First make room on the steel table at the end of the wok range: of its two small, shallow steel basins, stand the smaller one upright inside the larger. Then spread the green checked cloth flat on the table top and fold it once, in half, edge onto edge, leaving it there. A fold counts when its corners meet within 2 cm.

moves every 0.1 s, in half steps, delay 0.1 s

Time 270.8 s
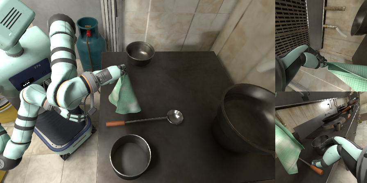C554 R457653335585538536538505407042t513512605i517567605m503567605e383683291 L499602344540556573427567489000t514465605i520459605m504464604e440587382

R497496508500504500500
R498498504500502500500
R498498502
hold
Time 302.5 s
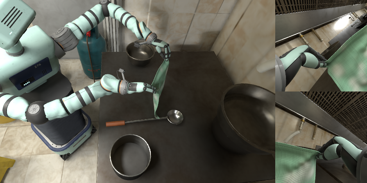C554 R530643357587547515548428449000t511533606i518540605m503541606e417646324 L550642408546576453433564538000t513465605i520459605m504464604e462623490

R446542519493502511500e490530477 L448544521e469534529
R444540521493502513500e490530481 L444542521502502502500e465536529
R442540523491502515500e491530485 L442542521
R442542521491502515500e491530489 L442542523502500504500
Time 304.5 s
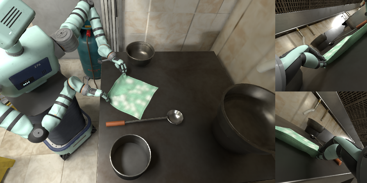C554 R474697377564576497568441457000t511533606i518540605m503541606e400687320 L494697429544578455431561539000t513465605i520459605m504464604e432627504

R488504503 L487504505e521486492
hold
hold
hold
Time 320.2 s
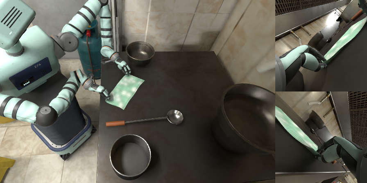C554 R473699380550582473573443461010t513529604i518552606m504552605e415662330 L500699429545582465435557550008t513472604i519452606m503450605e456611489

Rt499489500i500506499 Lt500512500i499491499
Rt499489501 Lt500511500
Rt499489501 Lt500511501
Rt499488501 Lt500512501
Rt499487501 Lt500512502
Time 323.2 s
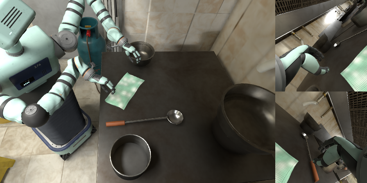C554 R480668371545586476576449459030t513518604i518560605m503561605e416643320 L511668428541586469432552552031t513482604i518439605m503439605e431602495

done
